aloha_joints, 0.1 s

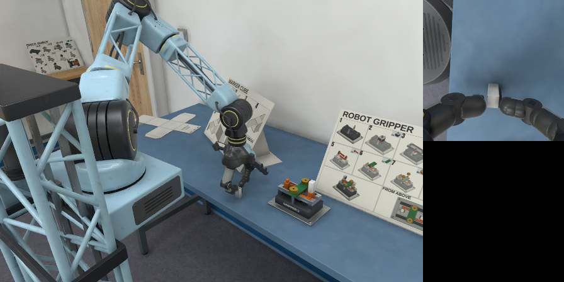R joints -45 63 -57 133 91 49 -79, 508 -30 38, 0 1 -100, 100 -3 0, 15, tips 0 -21 158, 30 125 157, 0 17 160, -30 125 157. Torso joints 580. Base. Camera -289 -628 717, 67 60 -44, 64 -77 -6
[-0.791, 1.106, -0.989, 2.328, 1.590, 0.849, -1.377, 0.10, 0.000, -0.021, 0.158, 0.030, 0.125, 0.157, 0.000, 0.017, 0.160, -0.030, 0.125, 0.157, 0.580, 0.000, 0.000, 0.000]

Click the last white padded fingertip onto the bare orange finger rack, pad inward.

[-0.791, 1.107, -0.989, 2.328, 1.591, 0.850, -1.378, 0.05, 0.000, -0.018, 0.158, 0.030, 0.125, 0.157, 0.000, 0.012, 0.160, -0.030, 0.125, 0.157, 0.580, 0.000, 0.000, 0.000]
